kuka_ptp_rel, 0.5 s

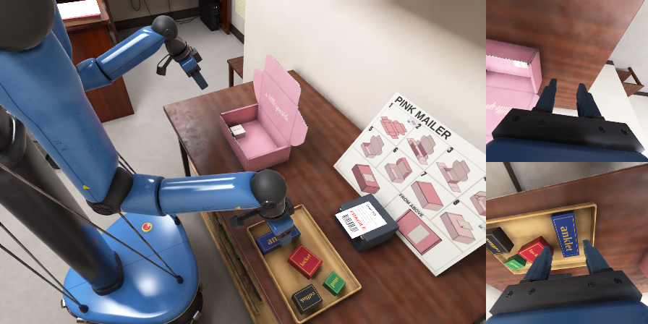R joints 27 -4 105 7 -89 -29, 429 -365 77, 24 1 -97, -4 100 0, 61. L joints 2 -12 125 1 -88 -2, 442 224 158, 43 0 -90, 1 100 0, 40. Torso joints 749. Base. Camera 172 -641 764, 30 58 -76, 90 -43 3

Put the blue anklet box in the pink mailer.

R: PTP_REL {A1 -0.38, A2 1.60, A3 -9.88, A4 0.06, A5 8.09, A6 -0.61}
R: GRIP(38.6)
L: PTP_REL {A1 0.04, A2 -0.08, A3 0.09, A4 0.02, A5 0.02, A6 -0.03}
